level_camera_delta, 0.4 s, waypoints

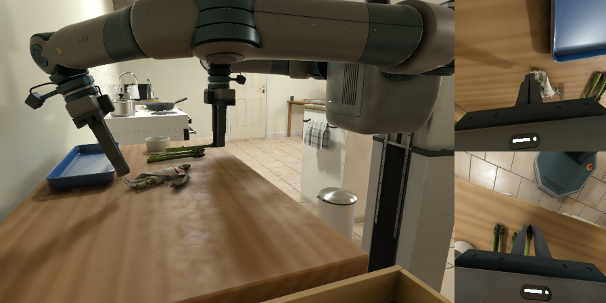R -30 179 840, -3 100 -1, 46 1 -89, 19. L -235 178 567, 33 94 10, -30 0 95, 2. Base. Camera 235, 0 24 97, 100 2 0

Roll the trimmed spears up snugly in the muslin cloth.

R475511494500514498496 L500500500500500500501 B500500500
